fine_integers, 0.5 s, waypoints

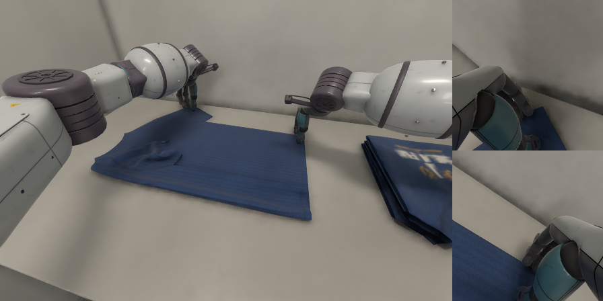R 833 -276 845, 1 -1 -100, 97 -26 1, 37, tips 21 29 153, 30 87 155, 6 87 154. L 1076 178 846, 0 0 -100, -76 -64 0, 36, tips 21 -30 153, 30 -86 155, 6 -86 154. Base. Head 0 40. Camera 261 0 1245, 77 0 -64, 0 -100 0
83268,-27645,84523,24860,19022,85,3689,2096,2947,15302,2968,8680,15463,576,8672,15425,107577,17760,84622,-28475,13247,-19,3605,2146,-2980,15335,2989,-8626,15483,572,-8624,15446,0,0,0,13,6981

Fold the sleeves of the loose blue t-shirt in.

83265,-27647,83657,25020,18827,132,3708,2110,2918,15305,2960,8528,15457,580,8727,15424,107563,17770,83762,-28372,13309,-61,3634,2165,-3032,15337,2987,-8632,15480,576,-8581,15444,-70,14,2,11,6982
